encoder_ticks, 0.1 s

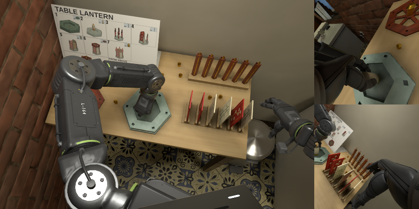R joints 113 53 -131 127 45 -30 71, 463 -110 309, 3 18 -98, 84 53 12, 81, tips 13 -10 103, 18 89 104, 3 90 105, -11 90 102, -24 88 86. L joints 73 47 -117 86 94 -68 -149, 415 295 73, 25 -4 -97, 96 -11 25, 22, tips 21 -22 104, 20 -55 104, 5 -59 105, -8 -36 47, -18 -35 43. Torso joints 878. Base. Camera 117 97 1063, 31 15 -94, 42 -91 0
3330,2649,557,3494,2556,1708,2856,81,13,-10,103,18,89,104,3,90,105,-11,90,102,-24,88,86,2884,2578,712,3023,3120,1271,356,22,21,-22,104,20,-55,104,5,-59,105,-8,-36,47,-18,-35,43,878,0,0,2048

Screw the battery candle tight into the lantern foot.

3331,2651,555,3494,2557,1710,2854,81,13,-10,103,18,89,104,3,89,105,-11,90,102,-24,88,86,2886,2568,709,3023,3111,1264,349,6,6,-42,97,19,-48,103,5,-46,101,-9,-37,47,-18,-35,43,878,0,0,2048
